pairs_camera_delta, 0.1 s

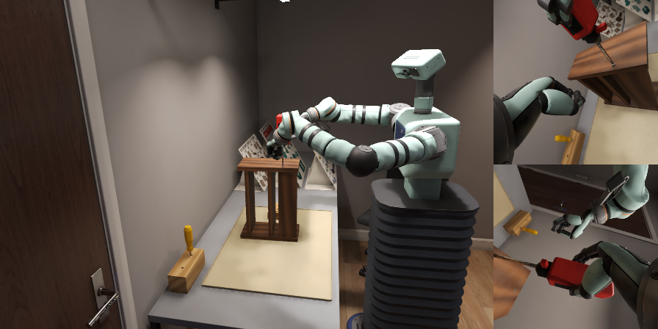R 152 -132 1440, -75 40 53, -53 11 -84, 32, tips -4 17 102, 19 60 105, 7 64 105. L 105 -6 1359, 0 94 34, 62 27 -74, 0, tips 29 -54 86, 17 -35 53, 5 -33 53. Base. Camera 821, -4 -95 -31

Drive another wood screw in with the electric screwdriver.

R: position x=+0 y=+1 z=+2 rotation rx=+0.6 ry=+0.5 rz=-0.3 grip=-15 thumb thumb_x=+20 thumb_y=+47 thumb_z=-24 index index_x=-2 index_y=-36 index_z=-17 middle middle_x=-3 middle_y=-21 middle_z=-7 | L: position x=+0 y=+1 z=+1 rotation rx=-0.1 ry=+0.0 rz=+0.0 thumb thumb_x=+0 thumb_y=+0 thumb_z=+0 index index_x=+1 index_y=+0 index_z=+1 middle middle_x=+0 middle_y=+0 middle_z=+0 | base forward=+0 left=+0 turn_left=+0.0
